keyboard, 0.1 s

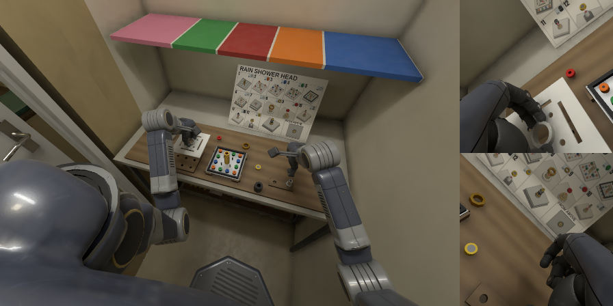R 216 546 363, 1 100 0, 14 0 99, 32, tips 16 14 108, 16 79 109, 6 44 74, -10 40 66, -21 39 60. L -164 555 490, -2 100 1, -27 1 -96, 27, tips 16 -25 124, 24 -68 125, 7 -68 125, -10 -43 56, -22 -42 51. Camera 689, 0 80 61, 100 0 0

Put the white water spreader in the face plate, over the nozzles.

R> x1 L> d16 r1 s3 x15
